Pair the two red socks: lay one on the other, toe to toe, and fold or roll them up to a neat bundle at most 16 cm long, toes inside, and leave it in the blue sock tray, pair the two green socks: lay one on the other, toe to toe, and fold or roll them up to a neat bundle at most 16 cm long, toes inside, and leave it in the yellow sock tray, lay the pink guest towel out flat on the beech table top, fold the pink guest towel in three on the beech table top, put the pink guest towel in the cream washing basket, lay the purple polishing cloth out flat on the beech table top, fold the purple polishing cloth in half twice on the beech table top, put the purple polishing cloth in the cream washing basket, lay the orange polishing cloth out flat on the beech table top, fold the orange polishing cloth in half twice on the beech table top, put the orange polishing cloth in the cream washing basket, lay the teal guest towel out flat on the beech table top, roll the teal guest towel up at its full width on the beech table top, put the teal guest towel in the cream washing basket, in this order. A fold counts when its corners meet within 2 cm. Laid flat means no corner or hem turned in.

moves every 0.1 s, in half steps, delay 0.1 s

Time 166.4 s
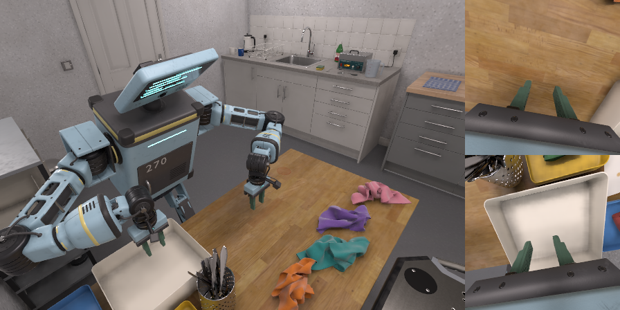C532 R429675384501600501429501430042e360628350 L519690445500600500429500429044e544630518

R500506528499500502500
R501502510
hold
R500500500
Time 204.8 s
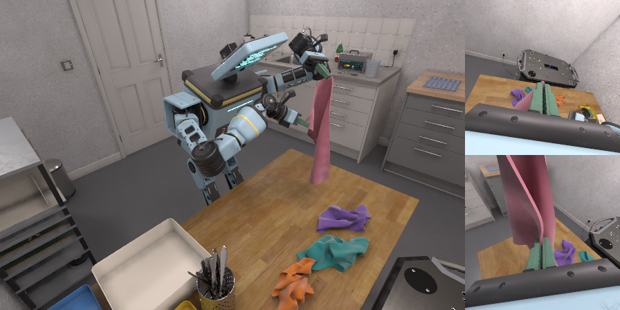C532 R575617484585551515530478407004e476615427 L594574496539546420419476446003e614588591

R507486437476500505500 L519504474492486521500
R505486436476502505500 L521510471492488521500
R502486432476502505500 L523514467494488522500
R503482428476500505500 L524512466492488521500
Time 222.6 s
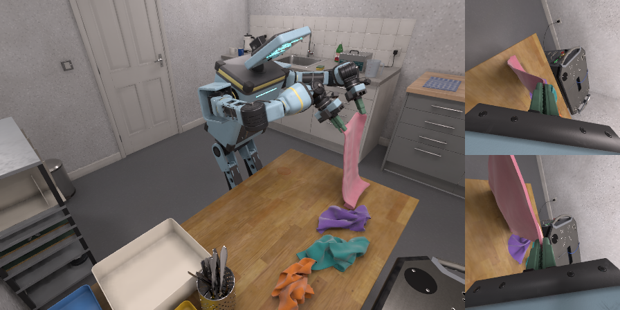C532 R614629490558570458550429449003e518599472 L651629527527579445498443418003e652613627

R441582558506502513500 L442584557525504512500
R443582559506500513500 L442584557525504512500
R445582559507500511500e504530500 L442582557525502512500e499520518
R446582557507502511500 L442582557524502511500
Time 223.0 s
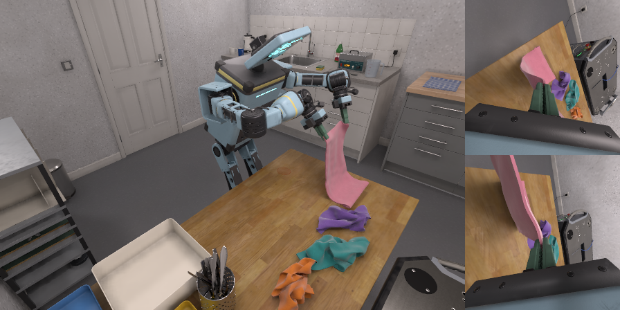C532 R602646503551577461555436446003e518605471 L638646539518589458499458409003e652618632

R445584556506502513500 L442582557524504511500
R442588557506500513500 L441584558525504512500
R443582555507500511500 L444582558525502512500
R440582556506500513500 L441580558525502512500e495526509
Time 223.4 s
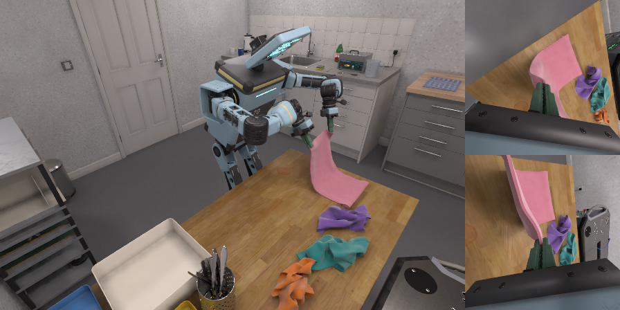C532 R590664515544582465559443443003e520614472 L626664552510596474500474403003e652624635

R439584557506500513500 L442578561524502511500
R442580557 L445580559514502508500
R443578555504500505500 L448584553
R447576555502500504500e517556523 L449580552499500502500
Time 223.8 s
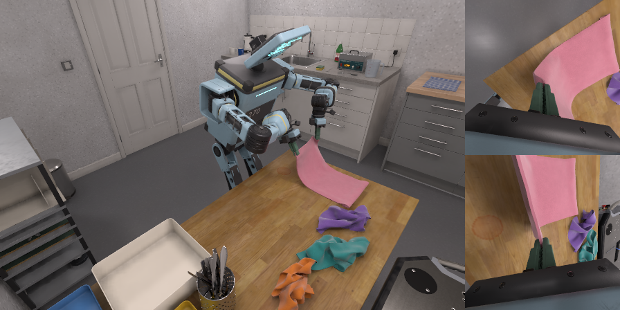C532 R577682527539586468563450441003e522625475 L614682564503599487500487401003e650630638

R449578556502500504500 L449576552
R451576553502500504500 L448574551499500502500
R450572550 L447574548499502502500e485536526
R452570544501500503500 L451572545499502502500
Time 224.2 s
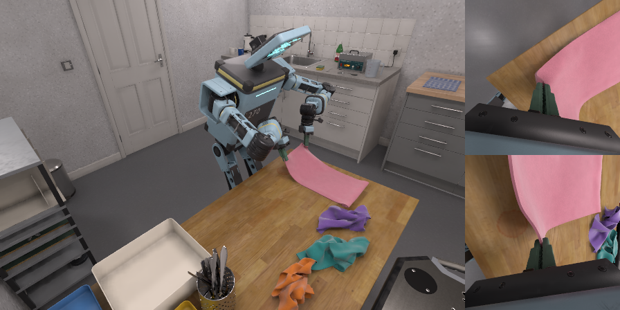C532 R566698538537588469564452440003e525638481 L602698575502599485500485401003e647640645

R455566541502500504500e504552530 L456568544499500502500
R459562539 L460562541
R463558536503500502500 L463558536499500502500
R469548530 L470548531499500502500
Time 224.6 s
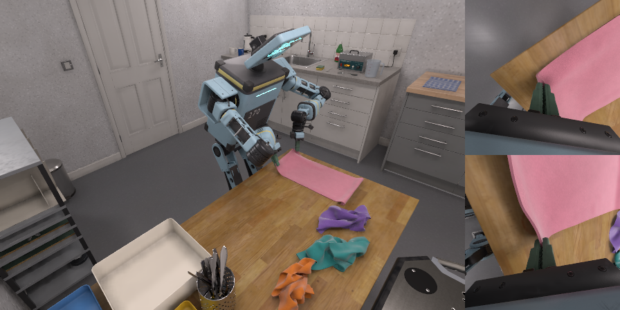C532 R557712547535589470564454439003e526650487 L593712584502599484500484401003e643647650

R475536523 L478538526499500502500
R484526516501500503500 L485526519499500502500
R491516511502500504500 L490518510
R496510507 L497510505
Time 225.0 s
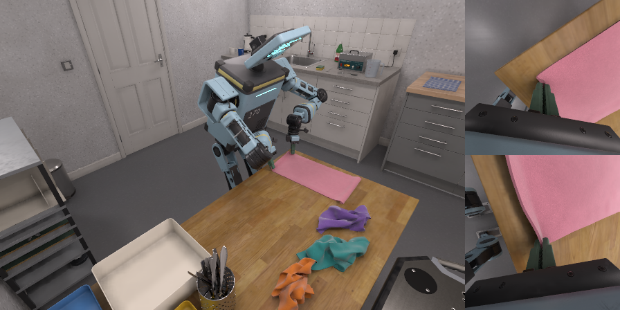C532 R552719551535589471565455439003e525657492 L589719589501599483500483401003e640652655

L499504502
hold
hold
R503490495 L505490496
R508478491e507480488 L513476489e511482493
